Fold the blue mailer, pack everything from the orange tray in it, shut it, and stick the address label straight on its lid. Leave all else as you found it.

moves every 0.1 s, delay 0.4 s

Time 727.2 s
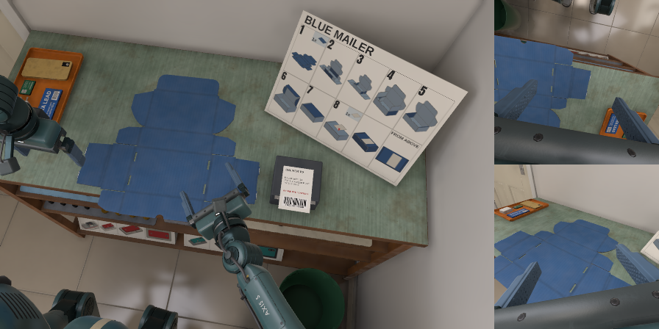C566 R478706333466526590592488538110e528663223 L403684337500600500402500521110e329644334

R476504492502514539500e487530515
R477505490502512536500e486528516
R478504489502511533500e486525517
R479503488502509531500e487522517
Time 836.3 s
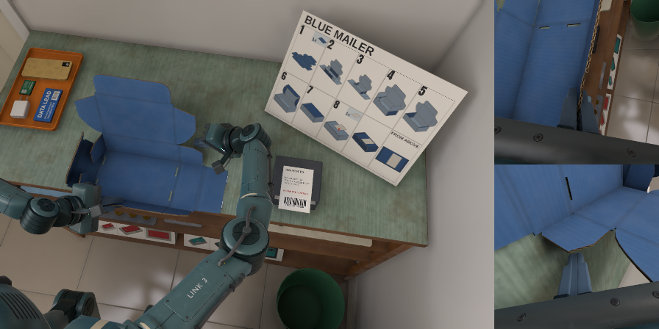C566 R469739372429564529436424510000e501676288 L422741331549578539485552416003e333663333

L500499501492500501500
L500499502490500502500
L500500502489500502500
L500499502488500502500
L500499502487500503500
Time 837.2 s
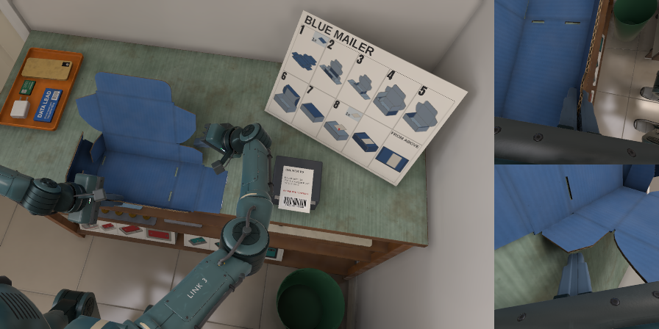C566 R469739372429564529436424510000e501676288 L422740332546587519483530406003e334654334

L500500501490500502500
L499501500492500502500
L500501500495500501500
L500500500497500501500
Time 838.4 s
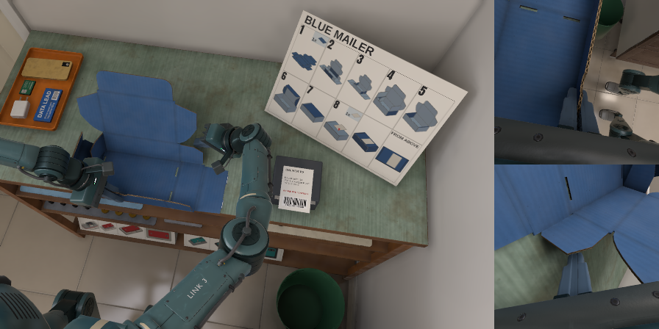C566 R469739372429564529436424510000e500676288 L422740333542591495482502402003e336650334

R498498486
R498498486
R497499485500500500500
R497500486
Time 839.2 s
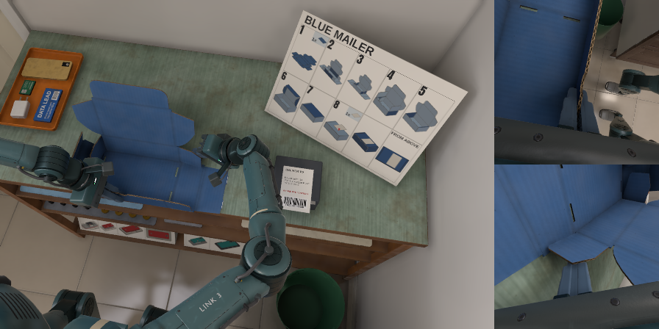C566 R468738363430564530435424510000e511674277 L422740333542591495482502402003e336650334

R493499487
R492499488
R491499489
R489499491
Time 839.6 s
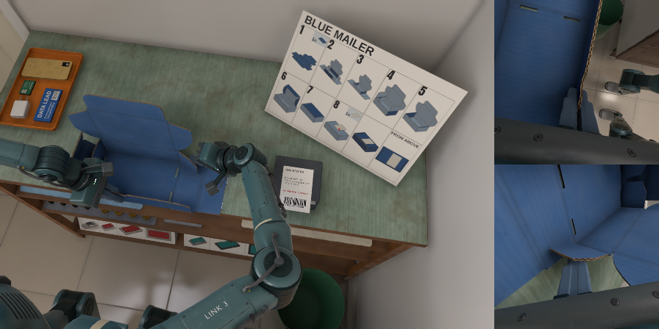C566 R466737357430564530435424510000e514673273 L422740332542591494481502402003e336650334

R487500494
R487500498
R487500500e500498504
R487500501
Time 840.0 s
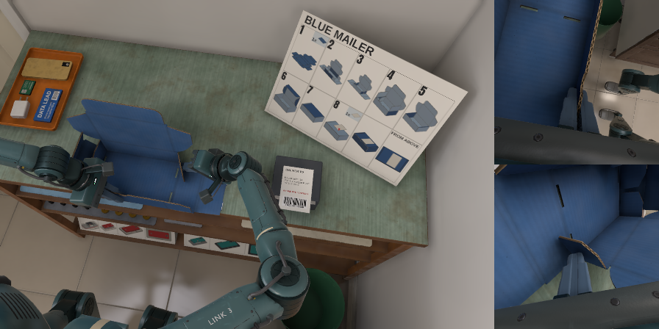C566 R462737353430564530435424510000e517672269 L422740333542591494482502402003e336650334

R487500503
R487500505
R488500507
R490500509
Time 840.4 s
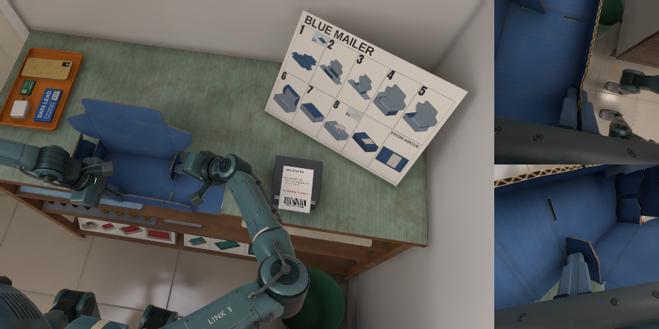C566 R456737352430564530435424511000e517672271 L422740333542591495482502402003e336650334

R491500511
R492501513
R494501512
R497500507
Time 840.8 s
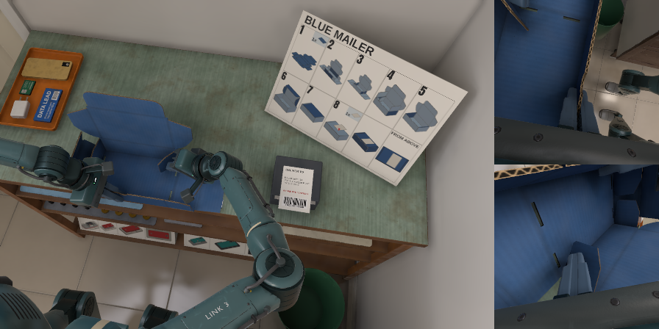C566 R451737355429564530435424510000e514673274 L422740333542591495483502402003e336650334

hold
R501500501
hold
hold
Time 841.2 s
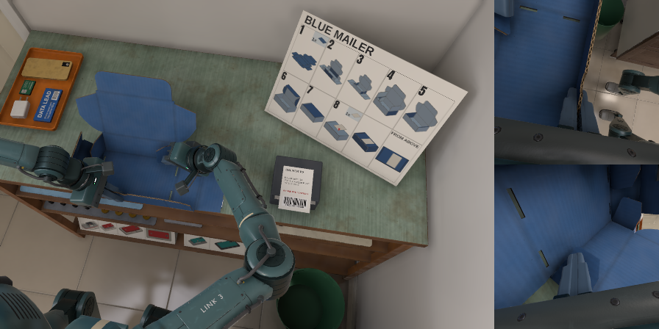C566 R448737359429564529435424510000e511674278 L422740333542591495483503402003e336650334

hold
hold
R501501500
hold
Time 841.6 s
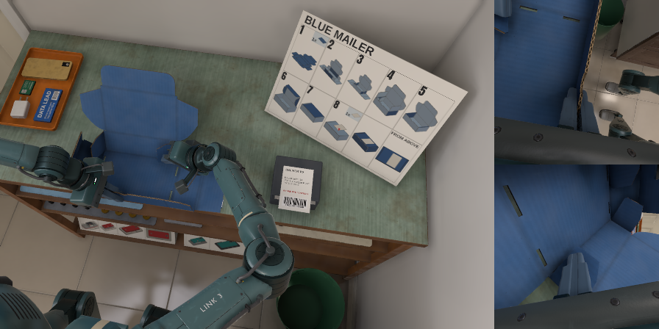C566 R449737359429564530435424510000e511674278 L422740333542591495483503402003e336650334

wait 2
R509501490
R518500481500499500500e513494483
R524500480499498501500
R525500484498498501500
R527500487498498501500
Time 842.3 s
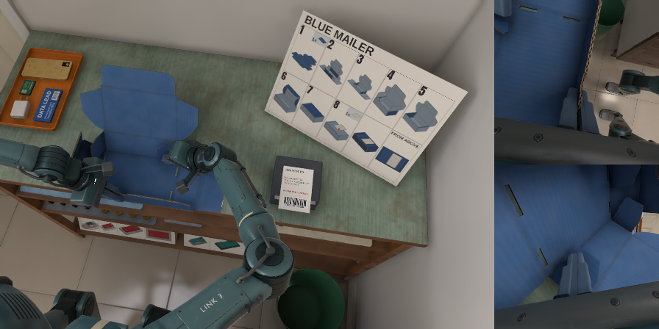C566 R450737358429564530435424510000e512674276 L422740333542591495483503402003e336650334

R529499489498498501500
R528500487498498500500
R525501484498498500500
R522502479498497501500
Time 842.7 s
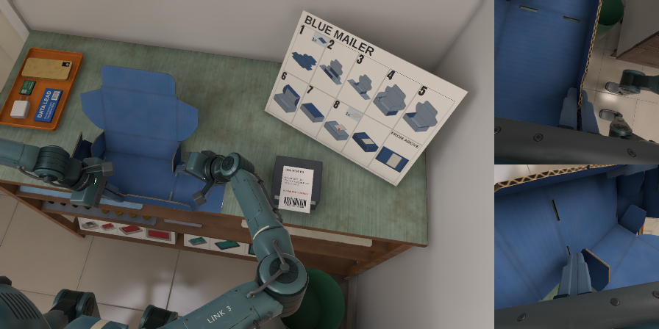C566 R461737350428564527436424510000e517672269 L422740333542591495482502402003e336650334

R518501476498497501500e509494485
R513500474498498500500
R509500471498498500500
R504500468498497501500
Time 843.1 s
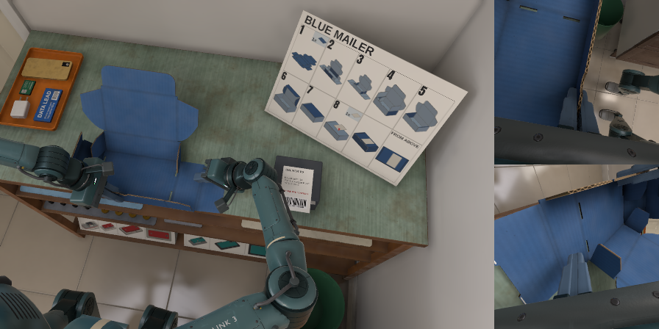C566 R473738343427564522436424510000e520672263 L422740333542591495482502402003e336650334

R499500468498497501500
R494501469
R490502472498498500500
R483502478
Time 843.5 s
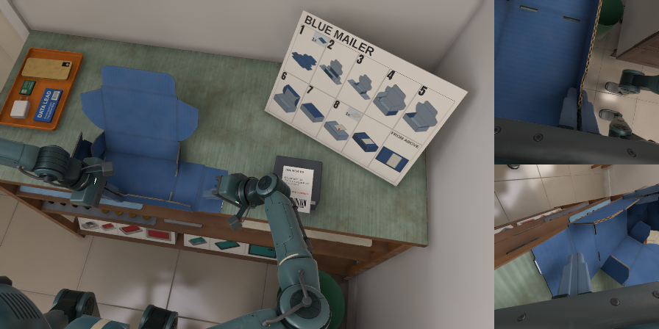C566 R477738331426564518436424510000e524668255 L422740333542591495482502402003e336650334

R476501486499499501500
R472501495e499499505
R472501502
R482500504
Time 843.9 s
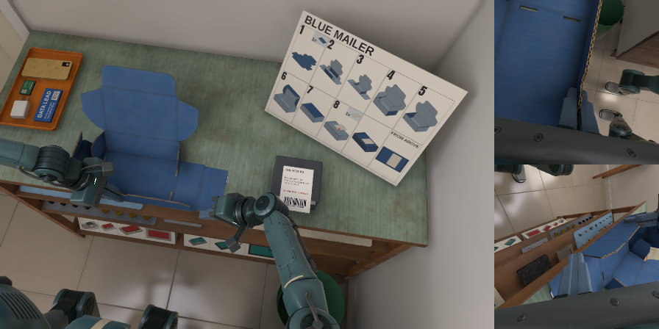C566 R473738319425565514436424510000e527666247 L422740333542591495482502402003e336650334

hold
hold
hold
hold
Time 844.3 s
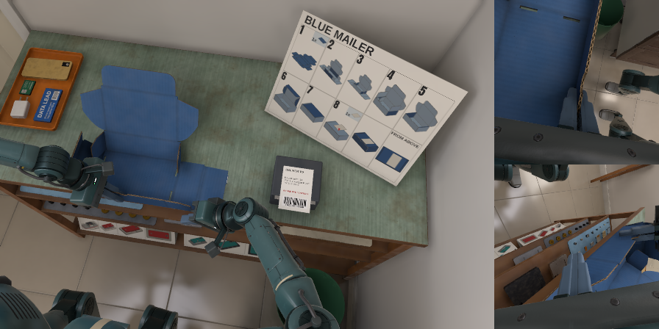C566 R462739318425564514437423510000e526667249 L422740333542591495482502402003e336650334

R501500505
R502500510
R502500513
R502500513
R502500513
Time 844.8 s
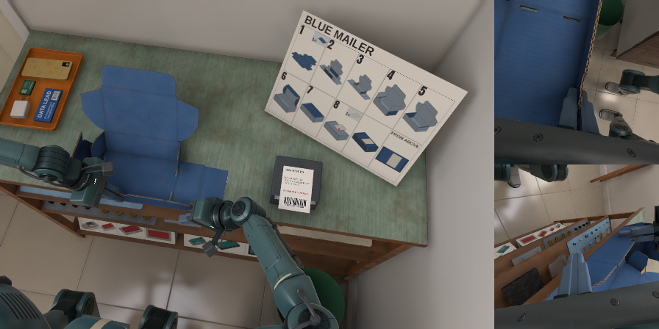C566 R462739319424564514437423510000e526667250 L422740333542591495482502402003e336650334

R502500513
R501500513
R501500513
R500500513
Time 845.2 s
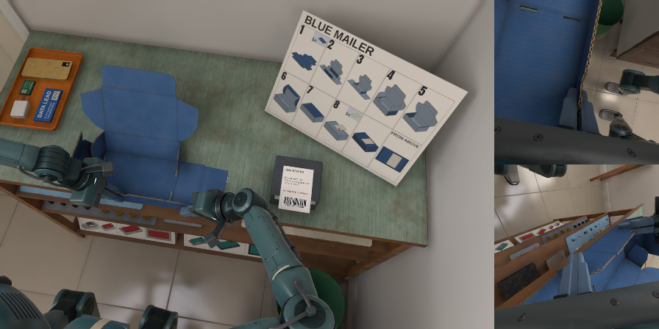C566 R463739324424564514437423510000e524668254 L422740333542591495482502402003e336650334

R499499513
R497499513
R495500512
R493500511
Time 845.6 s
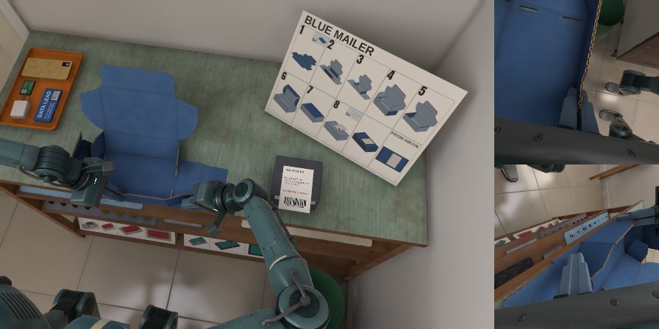C566 R463739330424564513437423510000e523670258 L423740333542591495483503401003e336650334

R492500511500499500500
R490500509
R489500506499499500500 L500500499
R488500504
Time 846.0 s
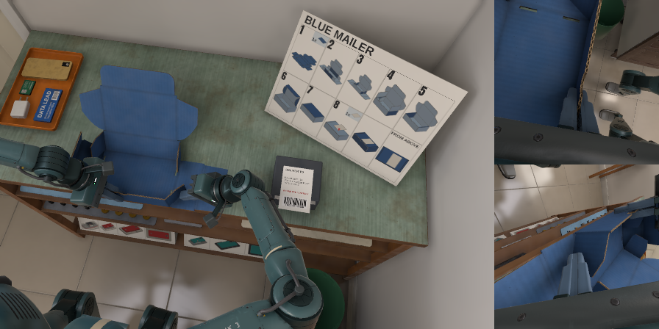C566 R461738335424564513437423510000e521671262 L422740333542591495483503401003e336650334

R487500503499499500500e497498509
R487501502499499500500
R487501501499499500500
R487500499499498500500
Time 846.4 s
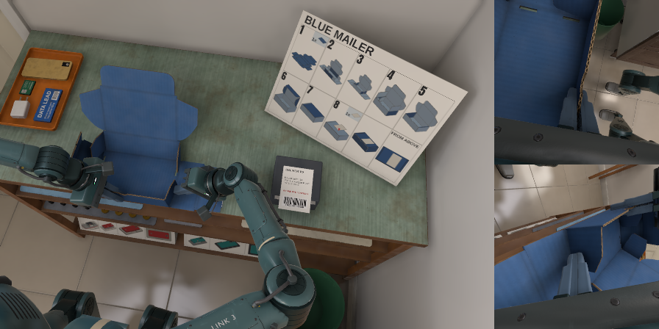C566 R457738338424564512437423510000e518672267 L422740333542591495483503402003e336650334

R487500497498498500500
R488500495498498500500
R489500494498498500500
R489500493498498501500
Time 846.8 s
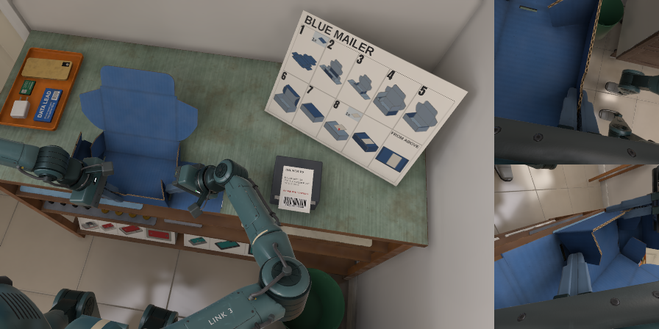C566 R451738338424565509436424510000e517672270 L422740333542591495483502402003e336650334

R490500492498498501500
R494500494
R498500498
hold
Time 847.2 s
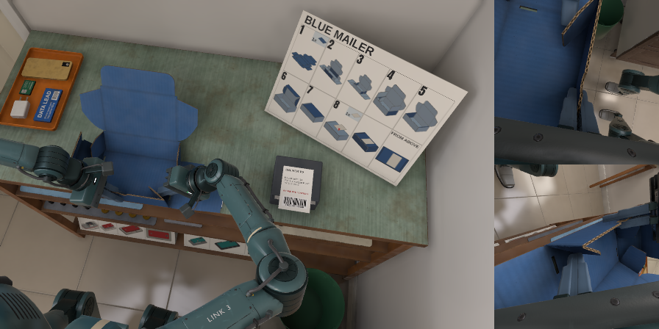C566 R446738336424565505436424510000e516672271 L422740333542591495483502402003e336650334

hold
R511499509501501500500
R522497516502501500500
R529494513502500499500
R529491507503497497514
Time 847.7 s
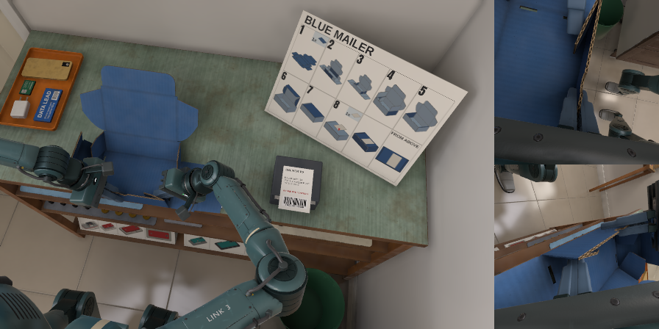C566 R445738334423564503436424510000e516673271 L422740333542591495482502402003e336650334

R525489503504492495506e502488502
R519489502504488494504
R513490501504486493500
R509491501505486492504
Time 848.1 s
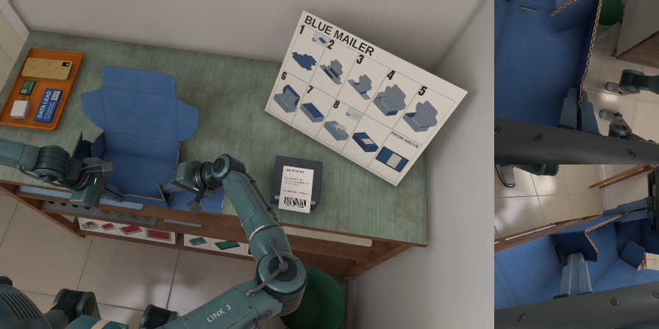C566 R454737339424565505435424508000e517671271 L422740333542591495482502402003e336650334

R506491502506487492500
R504492502506487493503
R502492502506487493500
R501492503506487492503
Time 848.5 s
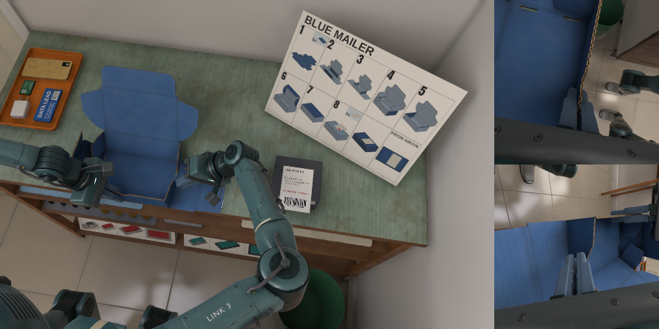C566 R462732340430572496429430491005e516667274 L422740333542591495482502402003e336650334

R500493503506486492500
R500493503506487493500
R500493503506487493500e497489508
R500493503506487492500
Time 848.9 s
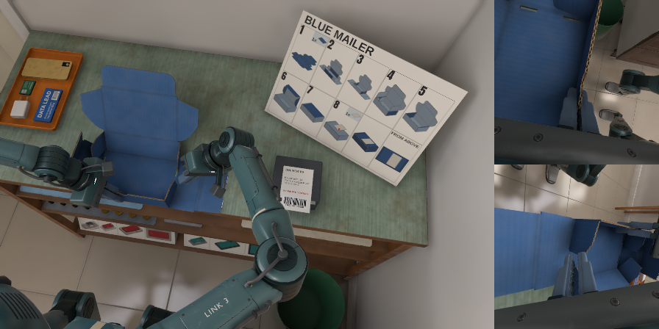C566 R463728341440580491425441470010e515663277 L422740333542591495482502402003e336650334

R499493503506487492500
R498494503506487493503
R499495504507487493500
R499496505507487493504
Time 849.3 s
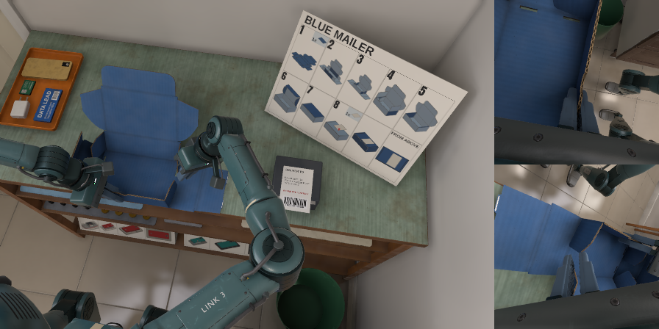C566 R463725342452587488427453450009e513659281 L422740333542591495482503402003e336650334

R498497505506487492500
R497497505506487492500
R497498505507487493500
R498499505507487493500
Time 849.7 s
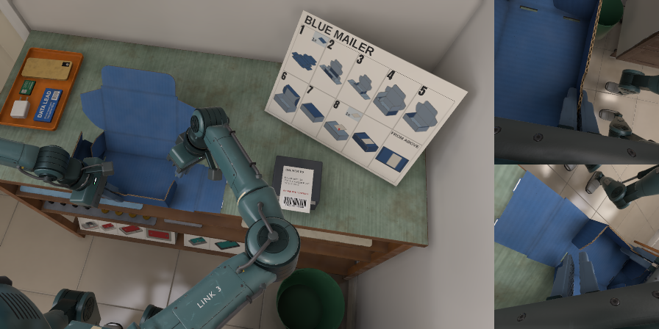C566 R463723344464593488435466432010e512656283 L422740333542591495482502402003e336650334

R498499506506487492500e495492506
R497500506506487492500
R497501507506487493500
R496502506507487493500
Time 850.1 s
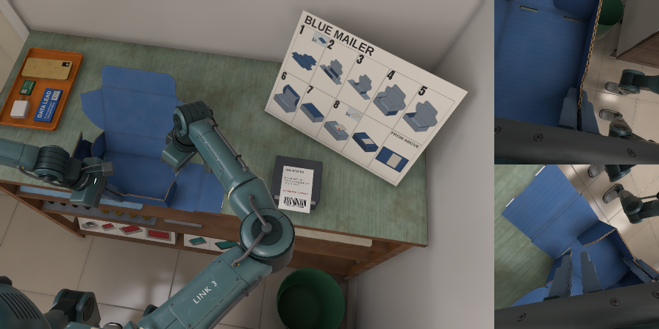C566 R462722346477597492447481418013e509654286 L422740333542591495482502402003e336650334

R497502506507487493500
R497503506506487493500
R497507506506489493500
R497510505505490494500
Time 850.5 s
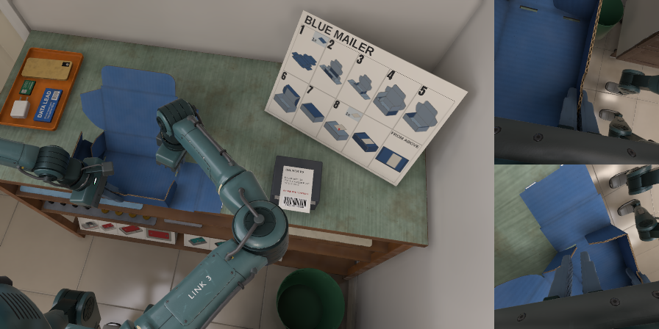C566 R460722349489599498463494407013e507652289 L422740333542591495482502402003e336650334

R498508503503494497500
hold
hold
hold
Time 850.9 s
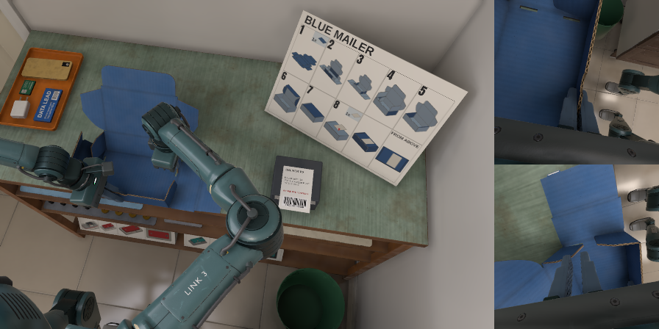C566 R459724351500600507480507402013e505652291 L422740333542591495482502402003e336650334

R500503500
R500506500
R500506499
R500504498
R500504497
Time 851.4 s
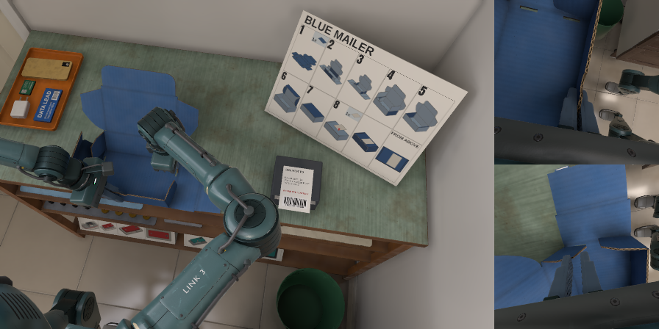C566 R459726352501600508484508402013e505653291 L422740333542591495482502402003e336650334

R500504496
R500504495
R499504495e501498499
R499505495
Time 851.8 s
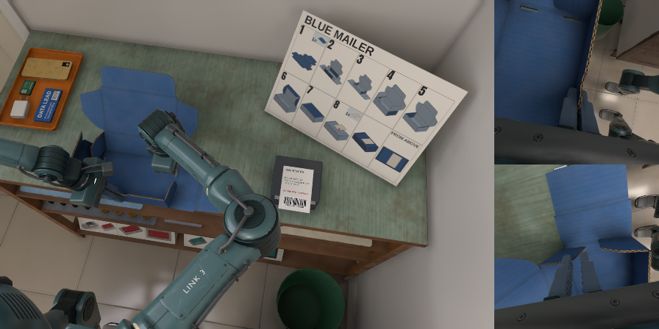C566 R459727351501600509484509402013e505653291 L422740333542591495482503402003e336650334

R499505495
R500505495
R500505495
R500505495 L500500500499500500500
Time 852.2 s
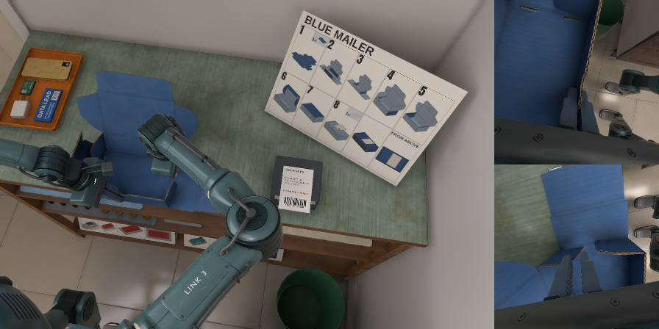C566 R458728349501600509484509402013e505653290 L422740333542591495482502402003e336650334

R499505496
R499505496
R500505496
R500504497
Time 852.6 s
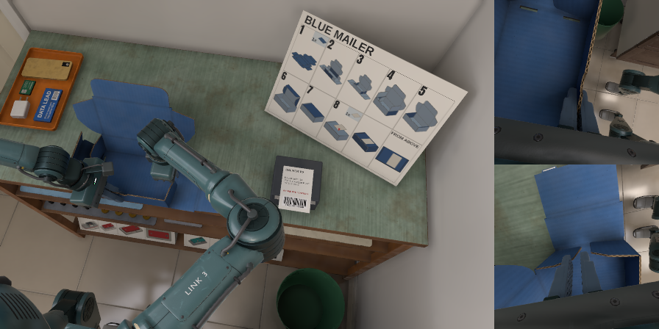C566 R458729347501600509484509402013e506653289 L422740333542591495482503402003e336650334

R500504499
hold
R500503500
hold
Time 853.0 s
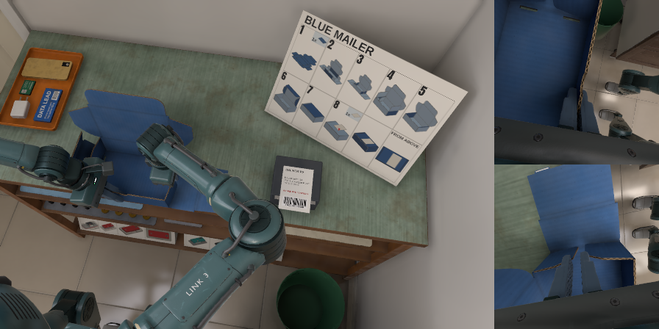C566 R458731345501600509484509402013e507654289 L422740333542591495482502402003e336650334

hold
hold
R500503500
R500504499
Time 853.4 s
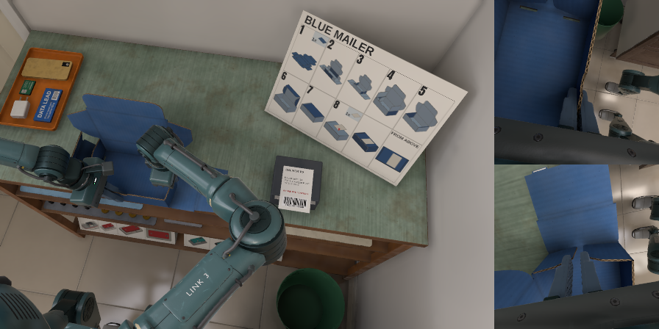C566 R457731345501600509484509402013e507654289 L422740333542591495483502402003e336650334

hold
R500505498
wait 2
L500499500500500500527
hold
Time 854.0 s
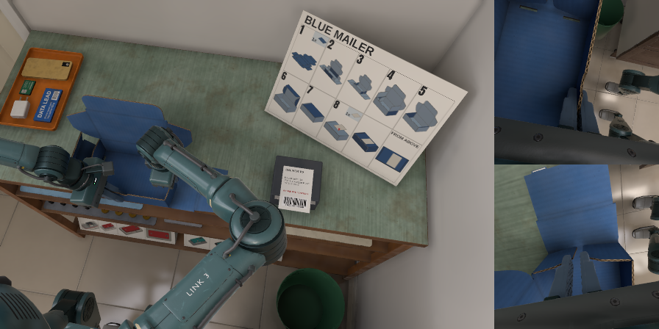C566 R457731344501600509484509402013e507654289 L422740333542591495483502402003e336650334

L500500500
hold
hold
hold
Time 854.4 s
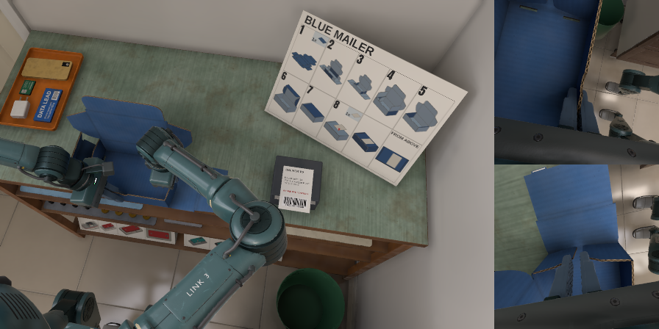C566 R457731344501600509484509402013e507654289 L422740333541591495483503402009e336650334

L500500500
hold
hold
hold
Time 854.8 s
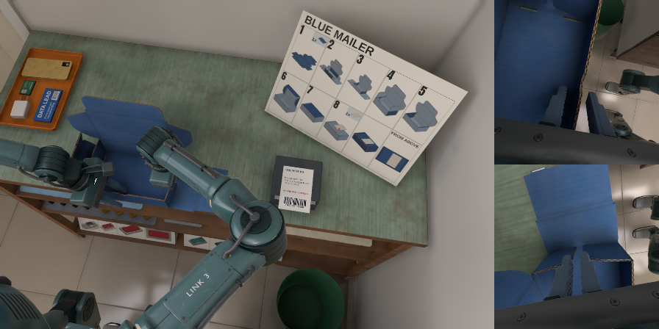C566 R457731344501600509484509402013e507654289 L422740333542591495483502402030e336650334

hold
L495486501
L489471502500499500505
L486466503499495500500
L485468503499491500500e481474496
L484473504499487501500
L485478504499484501500
L486482505499483501500
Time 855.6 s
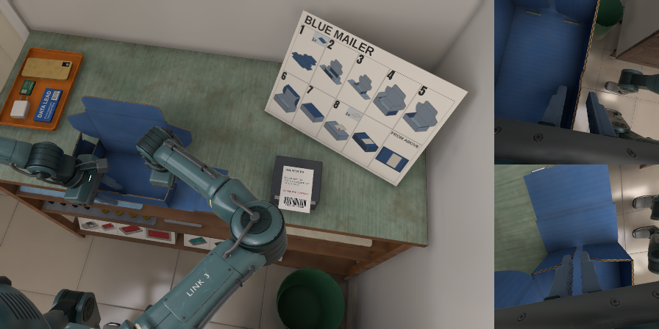C566 R457731344501600509484509402013e507654289 L419731333542591496484503401035e330644334

L486484505499483501504
L486486505499483501500
L485488506499483501507
L484489506499483501500e489489494
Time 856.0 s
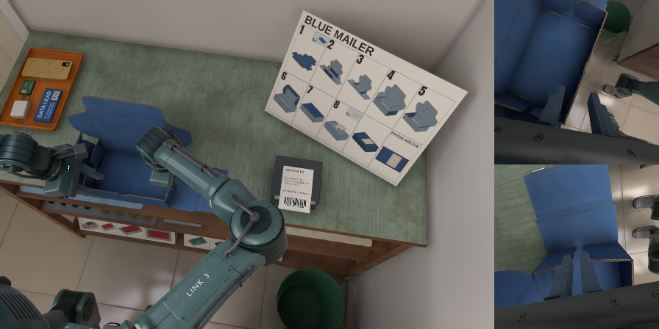C566 R457731344501600509484509402013e507654289 L413720335541591503505501400035e323634331

L484491507499483501503
L483493507499483501500
L483494507499483501504
L482495507499483501500
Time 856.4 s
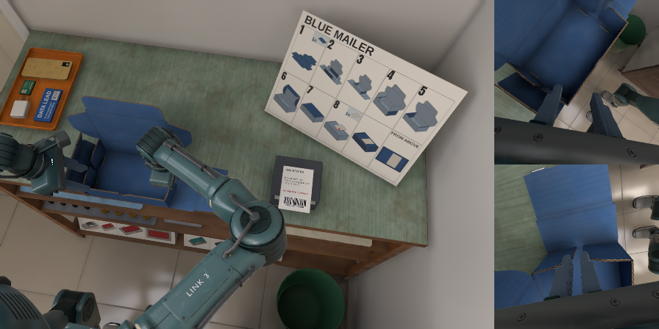C566 R457731344501600509484509402013e507654289 L406714337538592513531500405042e317630329

L482496507499483501503
L481496508499483501500e490495494
L481496507499483501504
L481497507499483501500
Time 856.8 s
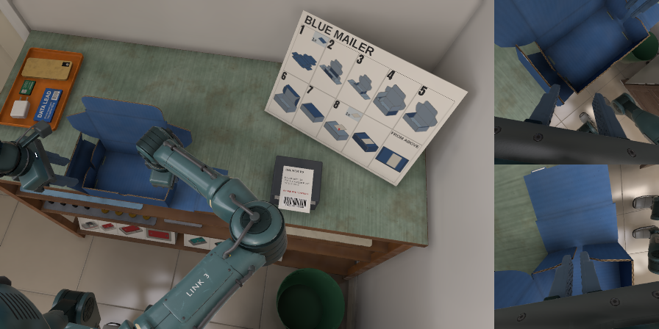C566 R457731344501600509484509402013e507654289 L399711340533592521554499416049e312628326

L482499509499483501500
L483500509499483501500
L484501508499483501504
L486504507499483501500e499499499
